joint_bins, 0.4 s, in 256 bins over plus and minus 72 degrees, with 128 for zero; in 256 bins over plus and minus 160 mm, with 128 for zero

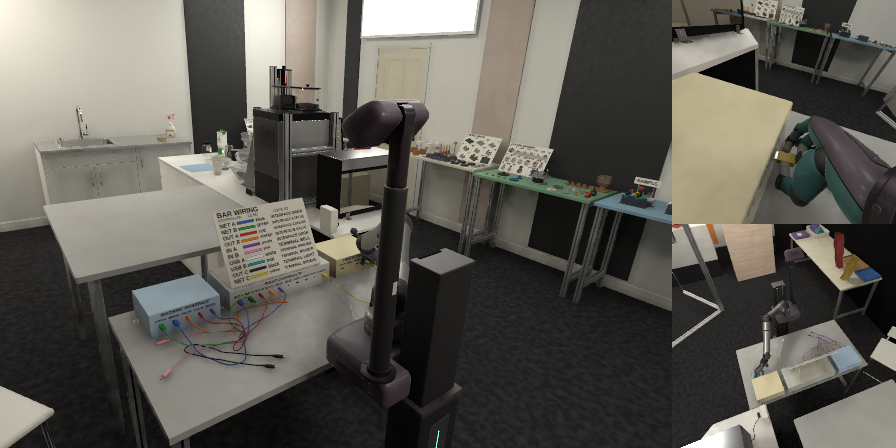R joints 48 74 28 54 89 -32 -58, 670 -480 39, 46 -4 -89, 0 -100 4, 4, tips 14 33 106, 19 59 109, 7 45 62, -10 43 56, -22 42 51. Torso joints 705. Base. Camera -657 796 901, 73 -59 -34, -62 -78 4

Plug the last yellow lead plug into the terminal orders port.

128 127 128 128 129 126 128 0 128 128 128 128 128 128 128 128 128 128 128 128 128 128 128 128 128 128 128
